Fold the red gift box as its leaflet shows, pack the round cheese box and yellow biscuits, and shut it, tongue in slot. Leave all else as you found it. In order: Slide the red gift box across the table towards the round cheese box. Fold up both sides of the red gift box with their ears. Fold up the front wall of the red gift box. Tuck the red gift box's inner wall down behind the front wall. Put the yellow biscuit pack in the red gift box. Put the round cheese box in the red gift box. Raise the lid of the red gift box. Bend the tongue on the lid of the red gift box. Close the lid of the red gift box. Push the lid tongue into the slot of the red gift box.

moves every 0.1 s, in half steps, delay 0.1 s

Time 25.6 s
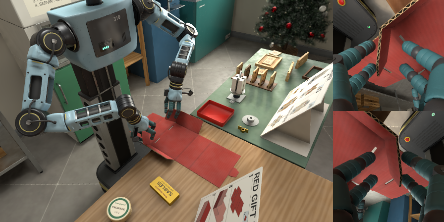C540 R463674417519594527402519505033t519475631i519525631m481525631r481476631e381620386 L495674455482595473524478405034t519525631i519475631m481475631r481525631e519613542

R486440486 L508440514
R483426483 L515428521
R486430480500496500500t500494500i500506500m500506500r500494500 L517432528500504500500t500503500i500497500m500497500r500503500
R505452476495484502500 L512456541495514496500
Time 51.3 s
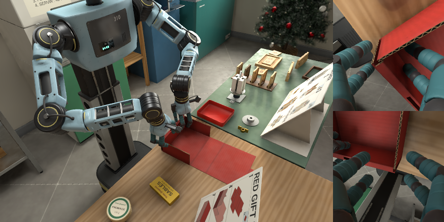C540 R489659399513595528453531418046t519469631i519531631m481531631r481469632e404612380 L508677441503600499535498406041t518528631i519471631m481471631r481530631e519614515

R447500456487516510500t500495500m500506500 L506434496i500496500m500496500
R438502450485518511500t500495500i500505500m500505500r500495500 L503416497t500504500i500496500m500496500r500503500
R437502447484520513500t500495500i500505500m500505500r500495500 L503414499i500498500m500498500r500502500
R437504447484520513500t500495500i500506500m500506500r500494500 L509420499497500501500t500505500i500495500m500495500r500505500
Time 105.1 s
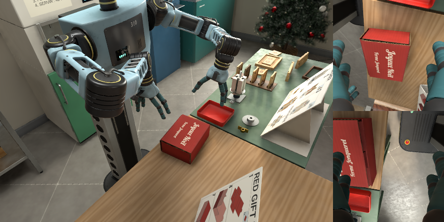C540 R472644427510599497416510553112t519434631i519566631m481566631r481434631e458574358 L537640445474596494583519448112t518566631i519434631m481434631r481566631e542600522

done
